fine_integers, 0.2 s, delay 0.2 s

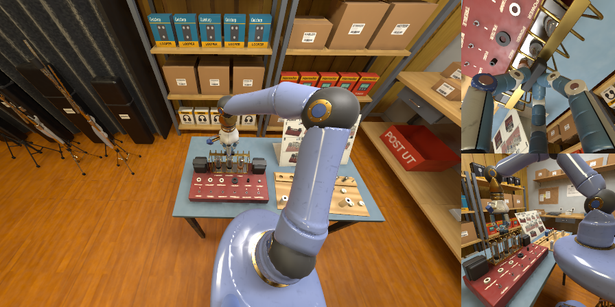R 483 158 215, 1 -2 -100, 100 0 1, 5, tips 0 -19 146, 3 5 145, -6 5 144. Base. Head 0 52. Camera 15 151 792, 61 0 -79, 0 -100 0
48250,15784,21485,22018,22110,-85,537,0,-1893,14591,345,463,14544,-574,458,14387,0,0,0,11,9092

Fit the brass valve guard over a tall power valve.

48311,15812,20688,22017,22118,-82,3301,0,1177,12681,-2825,-1636,11070,2540,-1469,11326,10,14,0,7,9093
